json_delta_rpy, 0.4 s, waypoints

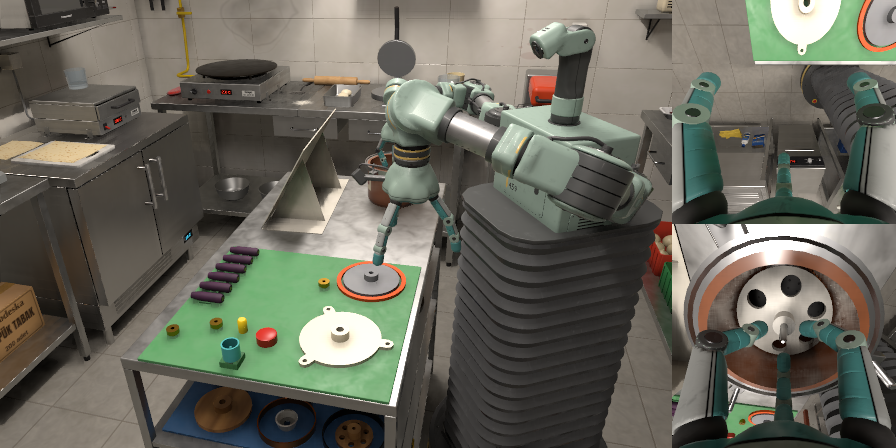R 220 -552 117, 3 0 -100, -67 74 -2, 43, tips 0 -30 146, 25 14 147, -27 15 146. L 491 235 303, 0 0 -100, 0 -100 0, 142, tips 0 82 147, 71 -41 147, -71 -41 147. Base. Camera 823 1020 779, -22 -86 -46, -96 26 -3

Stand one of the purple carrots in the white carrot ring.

{"right": {"position": {"x": 47.2, "y": 58.7, "z": 72.1}, "rotation": {"roll": -0.8, "pitch": -1.8, "yaw": 6.2}, "grip": 0.15, "thumb": {"thumb_x": 0.0, "thumb_y": 11.1, "thumb_z": -3.0}, "index": {"index_x": -14.0, "index_y": -8.2, "index_z": -5.0}, "middle": {"middle_x": 13.0, "middle_y": -7.0, "middle_z": -4.0}}, "left": {"position": {"x": 0.2, "y": 0.3, "z": -0.1}, "rotation": {"roll": 0.1, "pitch": -0.1, "yaw": 0.0}}}
